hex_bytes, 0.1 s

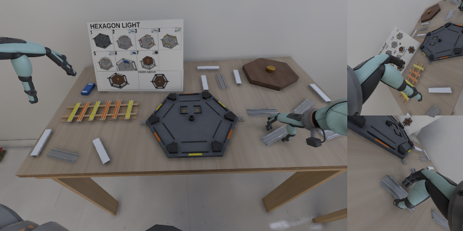R 336 484 329, 0 100 0, -48 0 88, 46, tips 12 10 104, 18 69 106, 4 69 105. L -272 202 284, 0 100 0, -38 0 -92, 81, tips 13 10 103, 18 -89 104, 3 -90 105. Base. Head 23 41. Camera 501, -4 75 66, 100 5 0

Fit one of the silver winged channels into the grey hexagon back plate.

8008028068008008006D6800800800800800800800800800800800800800800800000800800800800800800800800800800800800800800
